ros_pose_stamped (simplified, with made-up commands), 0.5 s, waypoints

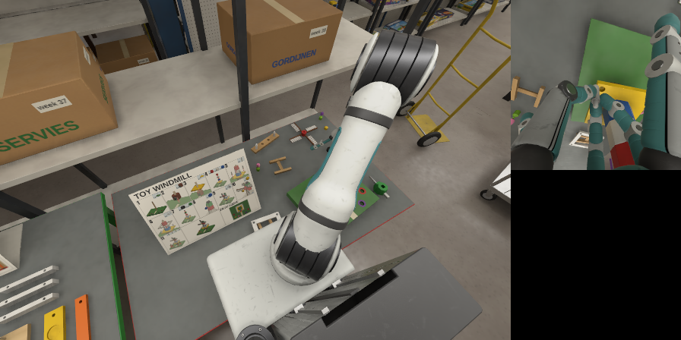R 339 -416 157, -8 6 -100, -85 52 10, 7, tips 0 -12 146, 101 -33 139, 7 9 146, -7 10 146, -101 -33 139. Base. Camera 4 152 888, 49 -25 -83, -46 -89 0
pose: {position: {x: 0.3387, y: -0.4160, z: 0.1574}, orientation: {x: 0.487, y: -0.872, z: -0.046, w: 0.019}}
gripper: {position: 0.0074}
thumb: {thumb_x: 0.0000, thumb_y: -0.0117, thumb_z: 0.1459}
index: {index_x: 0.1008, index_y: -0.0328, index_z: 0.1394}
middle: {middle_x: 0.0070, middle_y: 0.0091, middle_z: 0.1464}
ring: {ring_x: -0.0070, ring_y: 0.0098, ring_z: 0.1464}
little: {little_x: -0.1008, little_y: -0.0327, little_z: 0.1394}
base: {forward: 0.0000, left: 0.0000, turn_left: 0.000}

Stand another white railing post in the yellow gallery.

pose: {position: {x: 0.3161, y: -0.3988, z: 0.1399}, orientation: {x: 0.487, y: -0.872, z: -0.043, w: 0.017}}
gripper: {position: 0.0000}
thumb: {thumb_x: 0.0000, thumb_y: -0.0046, thumb_z: 0.1418}
index: {index_x: 0.1006, index_y: -0.0327, index_z: 0.1398}
middle: {middle_x: 0.0024, middle_y: 0.0037, middle_z: 0.1428}
ring: {ring_x: -0.0030, ring_y: 0.0028, ring_z: 0.1424}
little: {little_x: -0.1006, little_y: -0.0326, little_z: 0.1398}
base: {forward: 0.0000, left: -0.0001, turn_left: 0.000}
